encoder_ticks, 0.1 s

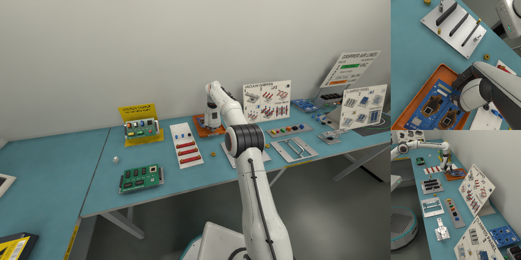R joints -25 52 47 -31 100 141, 753 302 55, 48 31 -82, -69 -44 -57, 0, tips 21 57 174, 35 79 179, 8 77 178, -14 61 79, -31 59 72. Torso joints 474. Base. Head 18 42. Camera 22 184 667, 70 23 -67, 31 -95 0
1768,2637,2584,1696,3187,3652,0,21,57,174,35,79,179,8,77,178,-14,61,79,-31,59,72,474,0,0,2048,2254,2527

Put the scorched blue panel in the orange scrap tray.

1761,2743,2396,1595,3369,3568,0,21,55,174,34,77,178,8,77,177,-14,61,79,-30,59,73,473,0,0,2048,2254,2527
